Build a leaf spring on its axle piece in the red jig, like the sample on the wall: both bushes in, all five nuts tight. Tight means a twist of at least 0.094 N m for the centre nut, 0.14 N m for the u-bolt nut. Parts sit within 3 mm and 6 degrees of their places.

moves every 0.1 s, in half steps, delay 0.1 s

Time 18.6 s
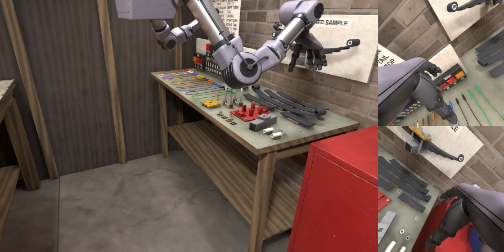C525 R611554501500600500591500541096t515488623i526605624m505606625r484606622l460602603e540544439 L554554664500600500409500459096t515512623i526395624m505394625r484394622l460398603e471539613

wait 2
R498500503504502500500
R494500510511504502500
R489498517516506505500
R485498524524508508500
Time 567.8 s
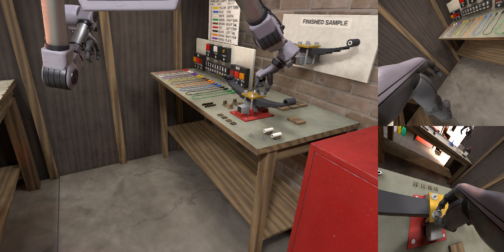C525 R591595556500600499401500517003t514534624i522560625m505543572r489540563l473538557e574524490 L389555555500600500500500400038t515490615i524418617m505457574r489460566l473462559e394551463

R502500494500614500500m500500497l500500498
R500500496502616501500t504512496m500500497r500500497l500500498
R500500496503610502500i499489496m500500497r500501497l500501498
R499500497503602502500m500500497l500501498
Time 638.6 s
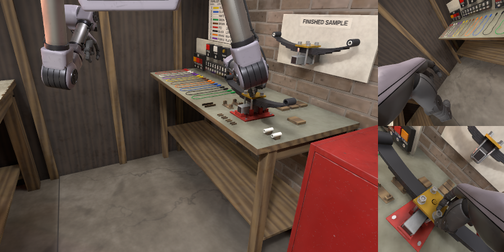C525 R579595549499600501564500577009t513530624i522563625m505545563r488543556l472540551e558543446 L389555554500600500500500400038t515490615i524418617m505457574r489460566l473462559e394551463

R501498506501382503500t501499500m500499503r500499503l500499502
R502498504501388503500t501499500m500499507r500498506l500499504
R501496506501394503500t501499500i500501500m500499509r500497507l501498505
R502498504501396503500r500499506l500499505
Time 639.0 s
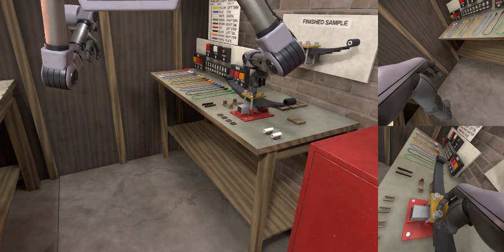C525 R579595549499600499488501599011t514529624i522564625m505543567r488541560l473539554e578530448 L389555554500600500500500400038t515490615i524418617m505457574r489460566l473462559e394551463

R500498504501396503500t501499500m500500505r500500504l500499504
R497496505501392503500r500500503l500500503
R495496504501388503500t501502500i500497500r500500502l500500502
R493496503501378503500t500504500i500496500
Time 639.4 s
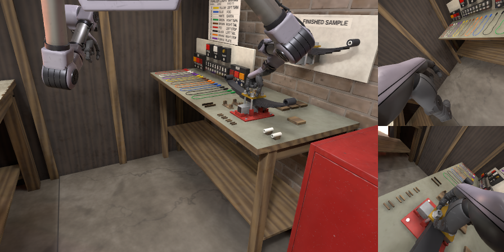C525 R579595550500600498424501564012t515528624i522565625m505543574r489540565l473538559e580528464 L389555554500600500500500400038t515490615i524418617m505457574r489460566l473462559e394551463

R493496503499398502500i500496500
R494496501498438503500t500503500i500496500
R498498499497478501500t500501500i500498499
Rt501506499i500493498m500500498r500500498l500500499
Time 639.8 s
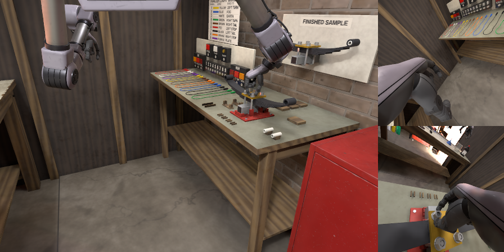C525 R578594550499600499401499512007t515531624i522561626m505543574r489540566l473538559e574530479 L389555555500600500500500400038t515490615i524418617m505457574r489460566l473462559e394551463

R500500500498524499500t501508498i499492497m500500497r500500497l500500497
R504500500498570499500m500500497
R507502497500606500500t501510497i499491497m500500497r500500497
R504500498502614501500t502511497i499490497m500500497r500500497l500500498
